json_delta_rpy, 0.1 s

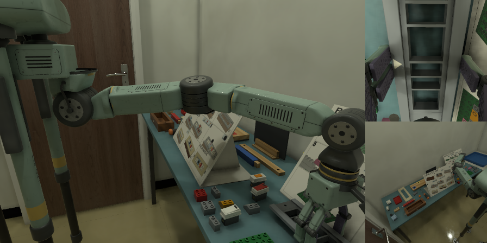R 735 -448 796, 0 0 -100, 100 1 0, 83. Base. Camera 337 -721 1184, 28 91 -32, 96 -29 -1

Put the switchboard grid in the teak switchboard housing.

{"arm": {"position": {"x": -2.4, "y": 0.1, "z": 19.0}, "grip": 0.60}}
